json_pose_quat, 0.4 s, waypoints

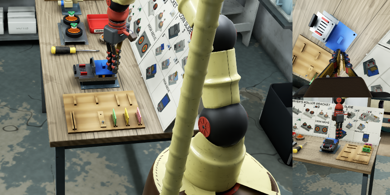R 677 -78 88, 0 0 -100, 30 -95 0, 5. Base. Camera -655 734 1113, 65 -48 -60, -53 -84 10
{"arm": {"position": [0.677, -0.078, 0.088], "rotation": [0.000, -0.988, -0.152, 0.000], "gripper": 0.005}, "base": [0.000, 0.000, 0.000]}

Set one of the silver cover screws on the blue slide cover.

{"arm": {"position": [0.676, -0.078, 0.086], "gripper": 0.007}}
